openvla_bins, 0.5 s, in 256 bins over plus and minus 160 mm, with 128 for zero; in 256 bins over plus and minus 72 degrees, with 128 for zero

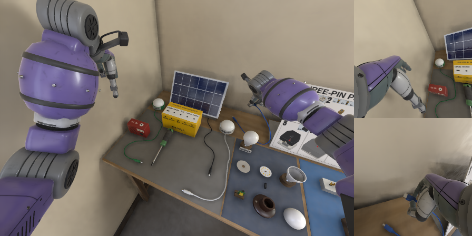R 390 -63 712, -6 55 83, 93 -27 25, 5, tips 18 33 107, 18 59 109, 6 46 62, -10 43 56. L -204 -114 464, 0 69 72, 28 69 -67, 72, tips 15 12 123, 15 -105 124, 6 -44 75, -10 -41 66. Base. Camera 575, 0 -69 -72

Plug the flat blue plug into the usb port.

101 64 50 125 107 103 0 128 132 125 128 125 125 128 128 128 128 128 128 128 128 128 128 128 128 190 128 128 128 128 128 128 128 128 128 128 128 128 128 128 128
